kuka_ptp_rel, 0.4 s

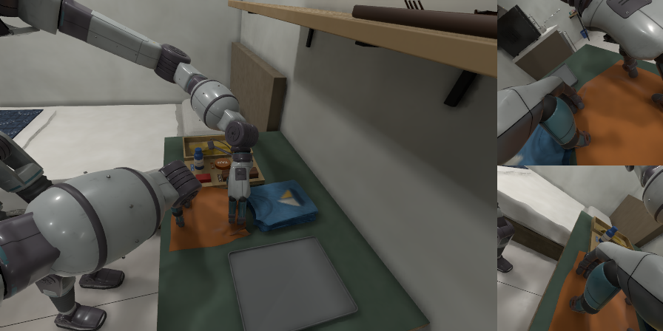R joints 79 44 -92 102 -86 46 128, 552 -50 21, 0 0 -100, -14 99 0, 54, tips 22 20 154, 33 94 155, 9 96 155. L joints 79 28 -85 77 92 -46 -43, 720 -27 21, 0 0 -100, -15 99 0, 54, tips 21 -19 154, 34 -94 155, 9 -93 154. Torso joints 515. Base. Camera 725 -548 590, 4 81 -59, 100 1 8

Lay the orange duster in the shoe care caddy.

R: PTP_REL {A1 0.03, A2 0.07, A3 -0.01, A4 0.18, A5 -0.10, A6 -0.02, A7 0.14}
R: GRIP(46.5)
R: SET_thumb({thumb_x -0.1, thumb_y -6.1, thumb_z -0.3})
R: SET_index({index_x 0.2, index_y -8.8, index_z -0.1})
R: SET_middle({middle_x 0.0, middle_y 4.4, middle_z -0.3})
L: PTP_REL {A1 0.00, A2 0.14, A3 -0.05, A4 0.33, A5 -0.17, A6 0.07, A7 0.25}
L: GRIP(36.9)
L: SET_thumb({thumb_x -0.5, thumb_y 9.3, thumb_z -0.6})
L: SET_index({index_x 0.1, index_y 13.8, index_z 0.1})
L: SET_middle({middle_x 0.0, middle_y 13.8, middle_z 0.2})
